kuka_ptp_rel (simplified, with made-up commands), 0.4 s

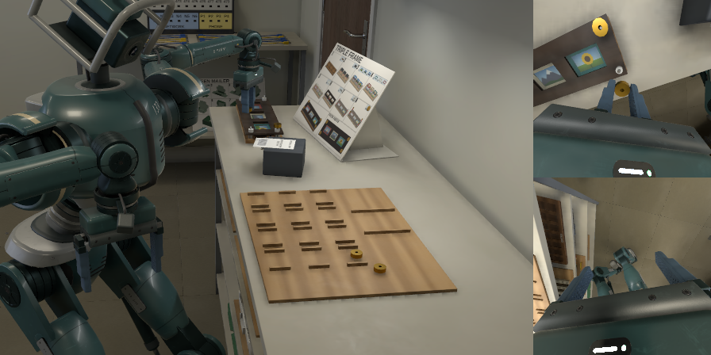R joints 119 72 -101 131 -73 97 -95, 320 -273 939, 0 0 -100, -44 -90 0, 110. L joints 85 143 -79 83 -87 99 -55, -52 697 916, 0 -1 -100, 8 -100 1, 25. Torso joints 281. Base. Camera 991 -958 1513, -47 79 -39, 86 51 3

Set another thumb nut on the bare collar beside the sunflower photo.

L: PTP_REL {A1 3.13, A2 0.00, A3 -6.83, A4 -1.36, A5 -1.93, A6 -5.19, A7 -1.80}
L: GRIP(14.9)
